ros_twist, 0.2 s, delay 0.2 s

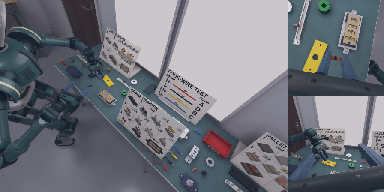R 436 -183 328, 54 84 -7, 84 -52 18, 110. L 501 77 120, 27 -33 -90, -77 -64 1, 27. Base. Camera 671 -707 953, 15 56 -81, 99 -13 9

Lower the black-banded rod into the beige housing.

right_twist: {linear: {x: 0.000, y: 0.000, z: 0.000}, angular: {x: 0.00, y: 0.00, z: 0.00}}
right_gripper: {position: 0.110}
left_twist: {linear: {x: 0.044, y: -0.174, z: -0.089}, angular: {x: 0.00, y: 0.00, z: 0.00}}
left_gripper: {position: 0.000}
cmd_vel: {linear: {x: 0.000, y: 0.000}, angular: {z: 0.00}}
